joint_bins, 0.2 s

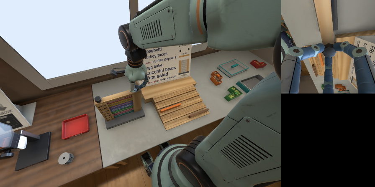R joints -9 -6 117 -2 59 53, 345 54 277, 1 0 -100, 73 -68 1, 23, tips 0 -17 145, 17 11 146, -17 11 146. Torso joints 255. Base. Camera 39 178 693, 52 -25 -82, -43 -90 0

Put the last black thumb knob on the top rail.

127 128 128 126 128 212 14 128 128 128 128 128 128 128 128 128 128 128 128 128
